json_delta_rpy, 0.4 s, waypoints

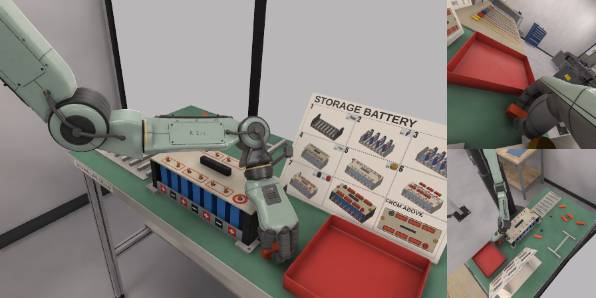R 503 -390 881, 1 0 -100, -40 -92 0, 16, tips 20 41 147, 31 75 149, 7 76 148, -13 50 70. Base. Camera 70 -658 1414, 61 62 -49, 72 -69 2

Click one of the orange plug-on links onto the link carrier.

{"arm": {"position": {"x": 0.4, "y": 0.7, "z": 26.4}, "grip": 0.01, "thumb": {"thumb_x": 3.4, "thumb_y": 29.5, "thumb_z": -12.4}, "index": {"index_x": -2.6, "index_y": -18.1, "index_z": -6.4}, "middle": {"middle_x": 0.2, "middle_y": -13.9, "middle_z": -6.4}, "ring": {"ring_x": 0.0, "ring_y": 1.5, "ring_z": -3.2}}}
